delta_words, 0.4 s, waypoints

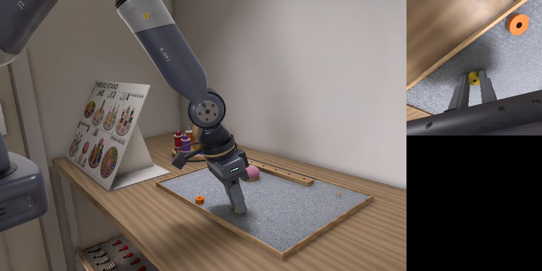R 58 309 603, 26 96 8, -31 0 95, 20. Base. Camera 333, -1 25 97, 100 5 0

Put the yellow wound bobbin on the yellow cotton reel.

R up 10 away 2 close 3 B500500500
